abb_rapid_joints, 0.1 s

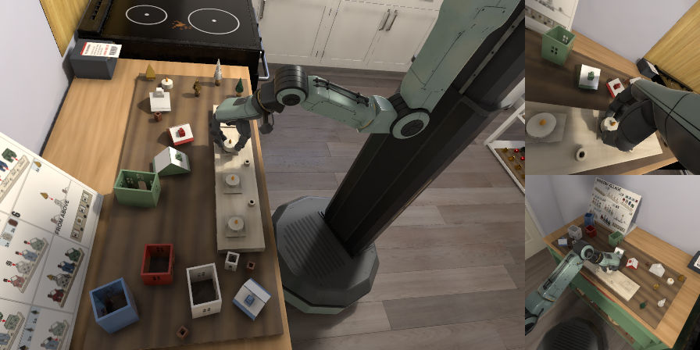R joints 21 -8 118 -19 -78 29, 465 -196 64, 0 0 -100, 62 -78 0, 27, tips 19 30 149, 31 75 150, 8 78 150, -14 52 67. Torso joints 755. Base. Camera 765 324 695, -41 -47 -78, -86 49 15
MoveAbsJ [20.8,-8.1,118.3,-18.6,-77.7,29.5], vmax, fine, tool0;
g_MoveTo 27.4;
Set_thumb [19.4,30.5,148.7];
Set_index [31.0,75.5,149.9];
Set_middle [8.3,78.4,149.5];
Set_ring [-13.5,51.5,67.0];
Set_torso [755.0];
Set_base [0.0,0.0,0.0];

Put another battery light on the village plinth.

MoveAbsJ [20.7,-8.2,118.0,-18.6,-77.4,29.7], vmax, fine, tool0;
g_MoveTo 12.8;
Set_thumb [20.3,40.3,146.1];
Set_index [30.1,70.3,148.7];
Set_middle [8.1,74.9,148.2];
Set_ring [-13.5,51.6,66.9];
